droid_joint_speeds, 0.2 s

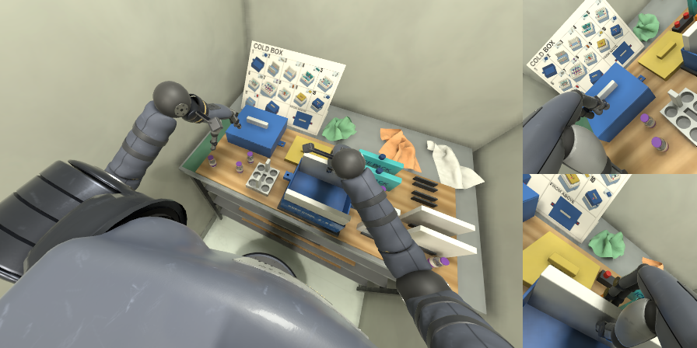R joints 31 13 -51 104 0 -87 53, 534 -27 132, 8 1 -100, 100 -1 8, 17, tips 15 28 125, 24 60 126, 7 61 125, -10 42 56, -22 41 51. L joints -2 43 11 134 45 -90 13, 421 318 225, 0 0 -100, -98 17 0, 96, tips 15 12 123, 21 -106 124, 4 -106 125, -13 -107 122, -28 -104 102. Torso joints 810. Base. Camera 110 30 684, 44 23 -87, 45 -89 0

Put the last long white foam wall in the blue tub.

[0.14, -0.02, 0.12, 0.21, 0.13, -0.31, -0.12, 0.69, -0.001, -0.029, 0.000, 0.000, 0.041, 0.000, 0.000, 0.036, -0.001, 0.002, -0.003, 0.008, 0.000, 0.000, 0.000, 0.00, 0.00, 0.00, 0.00, 0.00, 0.00, 0.00, 0.00, 0.000, 0.000, 0.000, 0.000, 0.000, 0.000, 0.000, 0.000, 0.000, 0.000, 0.000, 0.000, 0.000, 0.000, 0.000, 0.000, 0.000, 0.000, 0.00]
